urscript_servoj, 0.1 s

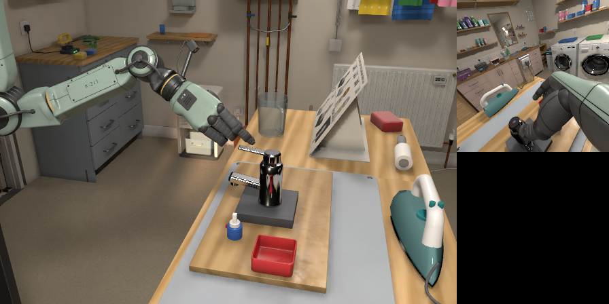R joints -2 -7 120 -32 -63 97, 606 -69 243, 74 17 -65, 22 -97 0, 45, tips 20 12 149, 19 100 150, 8 53 90, -13 48 79. Torso joints 841. Base. Camera 521 -963 607, 6 91 -42, 100 -6 0
servoj([-0.0273, -0.1233, 2.0966, -0.5539, -1.0997, 1.7002])
rq_move(155)
set_thumb([0.020, 0.012, 0.149])
set_index([0.019, 0.100, 0.150])
set_middle([0.008, 0.053, 0.090])
set_ring([-0.013, 0.048, 0.079])
set_torso([0.841])
set_base([0.000, 0.000, 0.0000])

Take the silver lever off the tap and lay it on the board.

servoj([-0.0353, -0.1064, 2.0527, -0.5674, -1.0817, 1.7224])
rq_move(168)
set_thumb([0.019, 0.018, 0.149])
set_index([0.020, 0.097, 0.150])
set_ring([-0.013, 0.048, 0.080])
